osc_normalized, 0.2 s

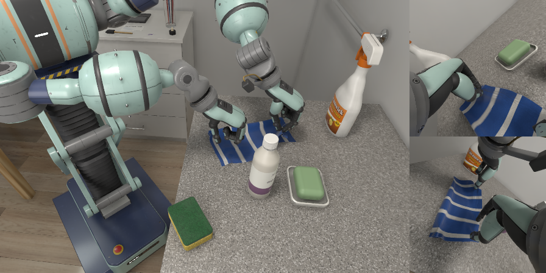R 581 255 57, 0 0 -100, 68 74 -1, 18, tips 15 24 124, 15 71 126, 7 44 75, -10 40 66. L 641 399 60, -1 0 -100, -80 -60 0, 0, tips 16 -41 123, 16 -55 124, 7 -45 62, -10 -43 56. Camera 915 -92 531, -56 45 -70, 63 78 0

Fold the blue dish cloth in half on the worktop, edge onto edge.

[0.032, 0.001, -0.033, -0.010, 0.005, 0.007, 0.58, 0.000, 0.000, 0.000, 0.000, 0.000, 0.000, 0.000, 0.000, 0.000, 0.000, 0.000, 0.000, 0.000, 0.000, 0.000, 0.000, 0.000, 0.000, 1.00, 0.000, 0.000, 0.000, 0.000, 0.000, 0.000, 0.000, 0.000, 0.000, 0.000, 0.000, 0.000]
